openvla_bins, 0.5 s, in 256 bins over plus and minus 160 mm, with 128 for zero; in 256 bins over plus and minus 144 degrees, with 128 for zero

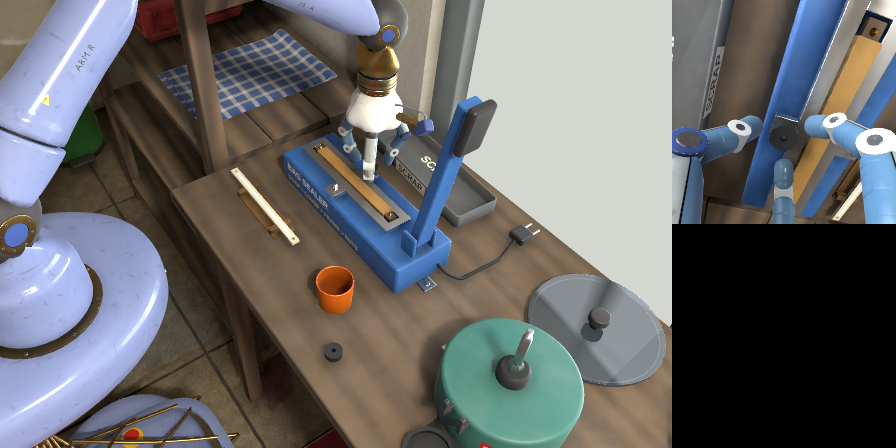R 58 -104 1016, -1 68 73, -93 27 -27, 42, tips 0 -29 147, 25 14 147, -25 14 147. Base. Camera 1562, 0 -69 -73

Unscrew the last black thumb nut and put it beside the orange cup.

128 132 132 128 127 127 25 128 140 128 117 122 128 139 123 128 128 128 128
